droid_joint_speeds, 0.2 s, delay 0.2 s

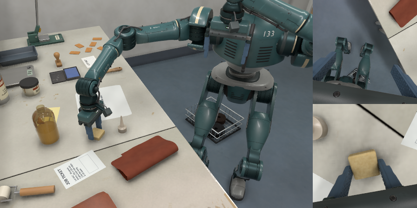R joints 87 59 -101 61 -84 76 -89, 523 -490 768, 1 2 -100, 100 1 1, 51. L joints 115 1 -71 83 -66 110 -90, 346 -65 1093, 0 0 -100, 0 -100 0, 110. Torso joints 280. Camera 1182 9 1508, -75 -28 -60, -35 94 1

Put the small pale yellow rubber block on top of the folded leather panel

[0.05, 0.02, 0.01, 0.03, -0.01, 0.06, 0.01, 0.63, 0.00, 0.00, 0.00, 0.00, 0.00, 0.00, 0.00, 0.00, 0.000]
